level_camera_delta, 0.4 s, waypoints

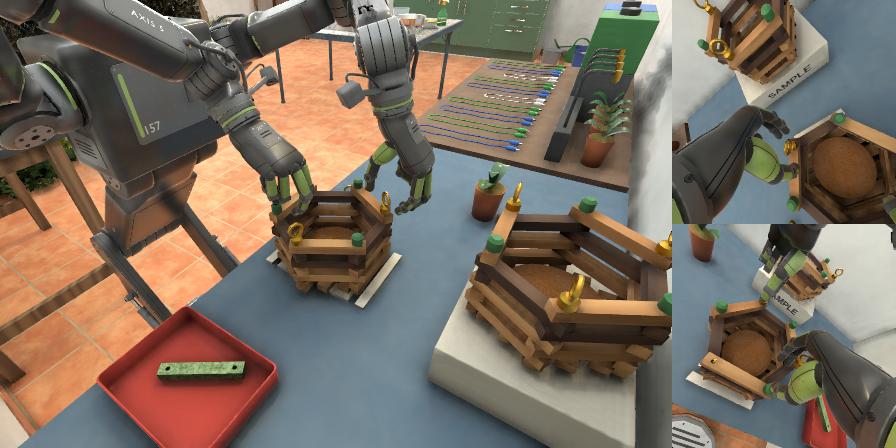R -92 334 489, -1 100 0, 83 1 -55, 34, tips 15 23 125, 24 71 126, 7 72 126, -10 40 66, -21 39 60. L 76 330 493, -30 94 18, -80 -35 50, 48, tips 15 -15 125, 24 -78 125, 6 -78 125, -10 -40 66, -22 -39 59. Base. Camera 482, -2 62 78, 100 3 0

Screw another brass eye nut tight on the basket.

R499508499498501500499t503500501i500501500r500500500l500500500 L501500500501405500485t500493500i500507500m500509500r500500500l501500499 B500500500
